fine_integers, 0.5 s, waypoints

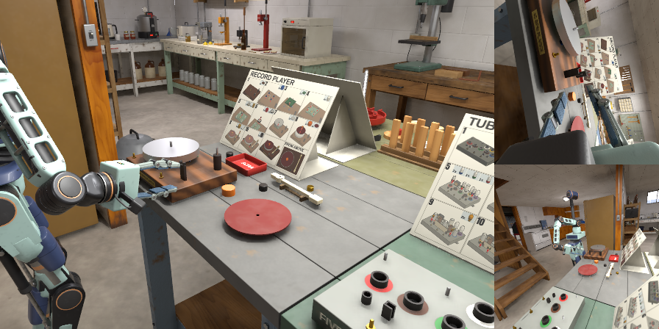R 324 -480 93, 91 31 -26, 25 7 96, 50. Base. Camera -22 -1247 487, 56 72 -40, 79 -61 0
32417,-47986,9262,12121,16637,12820,5003,0,0,0

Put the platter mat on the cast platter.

34773,-64971,4960,14453,13320,10329,5003,4,-17,0
